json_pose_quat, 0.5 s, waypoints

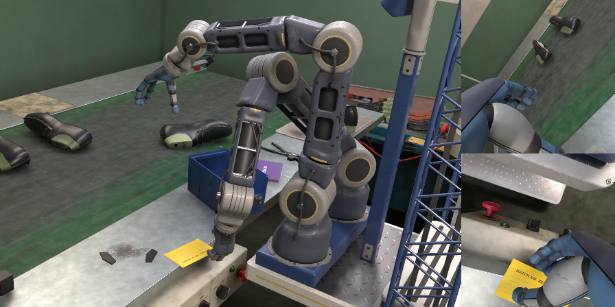R 417 179 51, 72 -48 -50, -42 28 -87, 35, tips 12 15 105, 17 63 105, 3 63 105, -10 64 102. L 604 208 390, 0 0 -100, -100 0 0, 81, tips 13 10 103, 18 -89 104, 3 -89 105, -11 -90 102. Camera -235 1283 854, 46 -80 -39, -84 -53 9
{"right": {"position": [0.417, 0.179, 0.051], "rotation": [0.236, -0.408, 0.764, -0.441], "gripper": 0.035, "thumb": [0.012, 0.015, 0.105], "index": [0.017, 0.063, 0.105], "middle": [0.003, 0.063, 0.105], "ring": [-0.010, 0.064, 0.102]}, "left": {"position": [0.604, 0.208, 0.390], "rotation": [0.001, 0.707, -0.707, -0.001], "gripper": 0.081, "thumb": [0.013, 0.010, 0.103], "index": [0.018, -0.089, 0.104], "middle": [0.003, -0.089, 0.105], "ring": [-0.011, -0.090, 0.102]}}

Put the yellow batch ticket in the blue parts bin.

{"right": {"position": [0.421, 0.178, 0.008], "rotation": [0.277, -0.412, 0.720, -0.485], "gripper": 0.036, "thumb": [0.013, 0.015, 0.104]}, "left": {"rotation": [0.000, 0.707, -0.707, 0.000]}}
